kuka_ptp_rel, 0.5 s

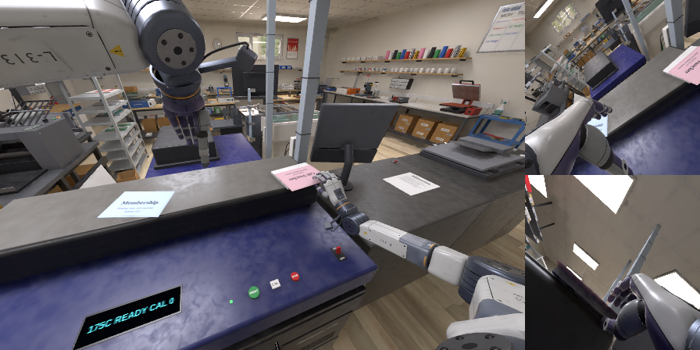R joints 20 65 -39 82 -108 -42 169, 650 -470 14, 97 2 -24, 23 13 96, 26, tips 15 26 124, 21 68 125, 4 67 125, -12 68 121, -27 69 109. L joints 132 14 -95 89 -85 86 -105, 520 -30 287, 0 0 -100, -100 0 0, 96, tips 15 12 123, 21 -106 124, 4 -106 125, -13 -107 122, -28 -104 102. Torso joints 922. Base. Head -20 32. Camera 134 -31 446, 80 -29 -53, -34 -94 0

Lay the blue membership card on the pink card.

R: PTP_REL {A1 -3.26, A2 2.62, A3 1.28, A4 3.80, A5 3.66, A6 0.10, A7 -2.15}
R: GRIP(28.5)
R: SET_thumb({thumb_x 0.0, thumb_y -1.1, thumb_z 0.0})
R: SET_ring({ring_x 0.0, ring_y 1.5, ring_z 0.0})
R: SET_little({little_x -0.3, little_y 1.5, little_z 0.0})
